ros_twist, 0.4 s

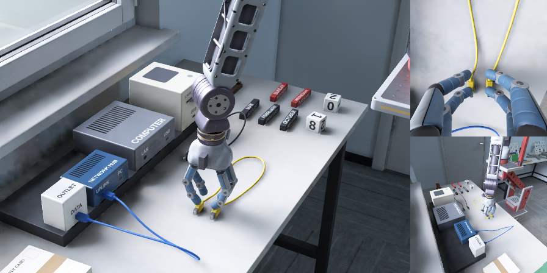R 582 392 769, 0 0 -100, -99 -11 0, 24, tips 18 -20 146, 18 20 146, -18 20 147, -18 -20 147. Base. Camera 6 1489 1661, 41 -76 -51, -87 -49 2

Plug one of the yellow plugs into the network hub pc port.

twist: {linear: {x: 0.005, y: 0.001, z: -0.002}, angular: {x: 0.00, y: 0.00, z: 0.00}}
gripper: {position: 0.024}
thumb: {thumb_x: 0.000, thumb_y: 0.000, thumb_z: 0.000}
index: {index_x: 0.000, index_y: 0.000, index_z: 0.000}
middle: {middle_x: 0.000, middle_y: 0.000, middle_z: 0.000}
ring: {ring_x: 0.000, ring_y: 0.000, ring_z: 0.000}
cmd_vel: {linear: {x: 0.000, y: 0.000}, angular: {z: 0.000}}
